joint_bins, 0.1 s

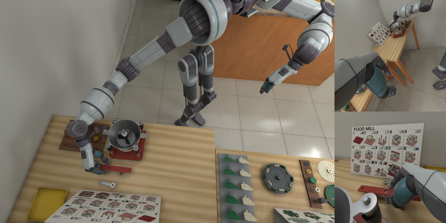R joints -23 33 72 76 86 -64 -15, 166 -910 56, 43 34 -84, 68 -73 5, 8, tips 20 38 152, 23 78 154, 9 54 83. L joints 77 52 -75 133 85 -60 -15, 414 23 226, -2 -2 -100, 2 100 -2, 23, tips 21 -28 153, 22 -88 154, 9 -54 93. Torso joints 543. Base. Camera 552 -855 1113, -36 34 -87, 64 77 3

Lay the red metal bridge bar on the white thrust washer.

126 130 130 134 128 126 136 0 128 128 128 128 128 128 128 128 127 128 128 128 128 128 128 128 50 128 128 128 128 128 128 128 128 128 128 128 128 128
